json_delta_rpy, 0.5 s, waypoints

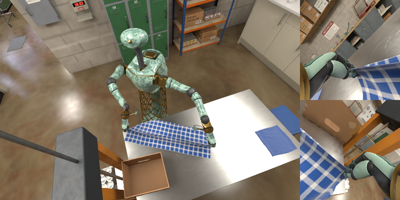R 486 68 79, 9 2 -100, 97 20 10, 0, tips 14 34 105, 19 42 105, 4 39 107. L 331 665 77, 18 20 -96, -64 -72 -27, 0, tips 13 -35 105, 19 -44 106, 3 -38 105. Camera 722 527 1122, -44 -34 -83, -46 88 -11

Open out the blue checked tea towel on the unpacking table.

{"right": {"position": {"x": 27.6, "y": 6.5, "z": -50.7}, "rotation": {"roll": -0.1, "pitch": -0.4, "yaw": 0.0}, "thumb": {"thumb_x": 1.1, "thumb_y": 20.7, "thumb_z": -9.4}, "index": {"index_x": -3.5, "index_y": -15.3, "index_z": -7.5}, "middle": {"middle_x": 0.8, "middle_y": -9.0, "middle_z": -4.7}}, "left": {"position": {"x": 25.5, "y": 8.9, "z": -48.8}, "rotation": {"roll": 0.6, "pitch": 0.1, "yaw": 0.5}, "thumb": {"thumb_x": 1.8, "thumb_y": -22.1, "thumb_z": -10.0}, "index": {"index_x": -3.9, "index_y": 17.6, "index_z": -8.2}, "middle": {"middle_x": 1.3, "middle_y": 7.3, "middle_z": -4.3}}}
